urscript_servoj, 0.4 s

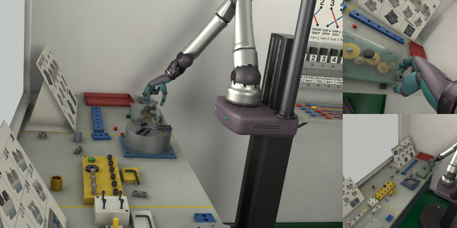R joints 90 32 43 127 11 -2 -48, 356 -272 70, -2 0 -100, 94 -35 -2, 44, tips 15 17 124, 24 77 125, 6 76 126, -10 40 66, -21 39 60. Torso joints 705. Base. Camera 806 1627 631, -26 -92 -30, -97 23 11
servoj([1.5771, 0.5542, 0.7493, 2.2240, 0.1941, -0.0327, -0.8458])
rq_move(137)
set_thumb([0.015, 0.017, 0.124])
set_index([0.024, 0.077, 0.125])
set_middle([0.006, 0.076, 0.126])
set_ring([-0.010, 0.040, 0.066])
set_little([-0.021, 0.039, 0.060])
set_torso([0.705])
set_base([0.000, 0.000, 0.0000])

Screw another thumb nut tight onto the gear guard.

servoj([1.8178, 0.8897, 1.0285, 1.9350, -0.1610, 0.5937, -1.3660])
rq_move(136)
set_middle([0.006, 0.077, 0.126])
set_ring([-0.010, 0.041, 0.066])
set_little([-0.021, 0.039, 0.059])
set_base([0.000, 0.000, -0.0001])
